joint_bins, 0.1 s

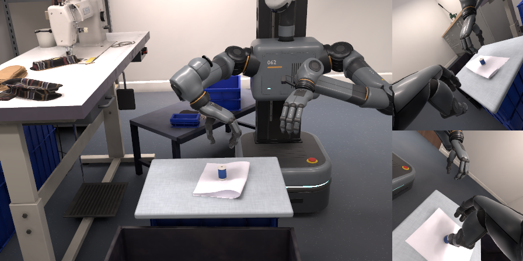R joints 59 55 -24 73 101 -100 -58, 628 -281 579, 0 0 -100, 6 100 0, 42, tips 17 18 123, 26 76 124, 6 76 125, -15 76 121. L joints 56 38 -53 126 28 -80 60, 533 -59 575, 24 -15 -96, -86 42 -28, 40, tips 17 -18 123, 26 -75 124, 6 -75 124, -15 -75 121. Torso joints 150. Camera 1789 -286 1102, -92 -6 -39, -4 100 -5

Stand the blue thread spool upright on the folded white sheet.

124 133 132 138 132 127 134 110 128 128 128 128 128 128 128 128 128 128 128 128 128 128 128 128 128 128 128 108 128 128 128 128 128 128 128 128 128 128 128 128 128
